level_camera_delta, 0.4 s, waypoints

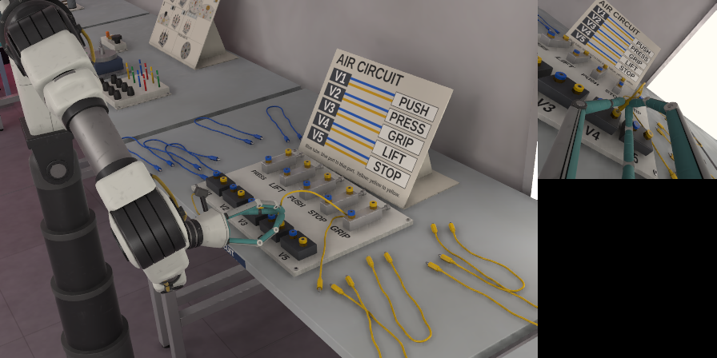R -37 830 1362, 83 15 53, 55 -11 -83, 5, tips 0 -12 199, 5 6 197, -4 6 197. Base. Camera 902, -3 48 88, 100 7 0

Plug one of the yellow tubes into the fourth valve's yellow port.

R499509500500500500528t500528488i471480483m526481484
